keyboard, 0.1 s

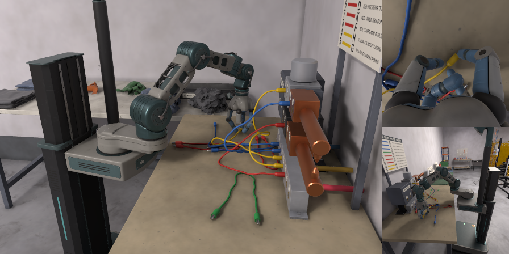R 209 575 1364, -2 100 -6, 95 0 -32, 17, tips 0 -18 157, 50 0 157, 0 18 157, 23 0 98. Base. Camera 601, -1 38 93, 100 2 0

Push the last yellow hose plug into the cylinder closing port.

> x1
